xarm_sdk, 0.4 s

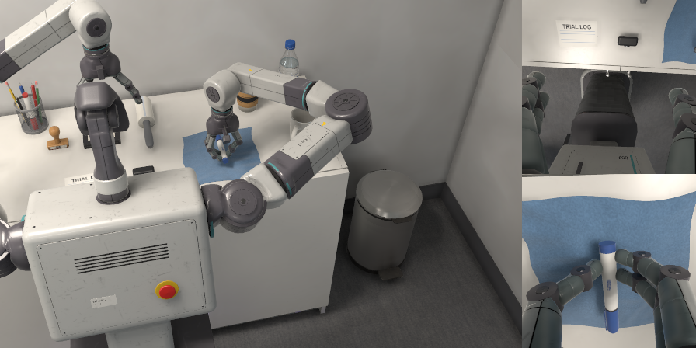R 522 -295 847, -1 1 -100, -2 100 1, 11, tips 0 -15 145, 12 13 146, -12 14 146. L 490 -4 1111, 0 0 -100, 0 -100 0, 126, tips 0 75 145, 12 -74 147, -12 -74 147. Camera -777 -86 2104, 68 -17 -71, -23 -97 1
right.set_servo_cartesian([522.3, -294.7, 847.0, 179.6, -0.7, -178.6])
right.set_gripper_position(76)
right.move_thumb(0.0, -14.7, 144.8)
right.move_index(11.5, 13.5, 146.0)
right.move_middle(-11.5, 13.7, 146.0)
left.set_servo_cartesian([490.3, -3.7, 1111.2, -179.9, 0.2, 0.0])
left.set_gripper_position(850)
left.move_thumb(0.0, 75.1, 145.4)
left.move_index(11.5, -74.0, 146.6)
left.move_middle(-11.5, -74.0, 146.5)

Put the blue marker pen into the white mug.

right.set_servo_cartesian([528.8, -324.5, 912.3, 185.5, -7.7, -169.8])
right.set_gripper_position(0)
right.move_thumb(0.0, 0.4, 138.2)
right.move_index(11.5, 1.7, 141.4)
right.move_middle(-11.5, 1.9, 141.4)
left.set_servo_cartesian([490.3, -3.5, 1111.1, -179.9, 0.2, 0.1])
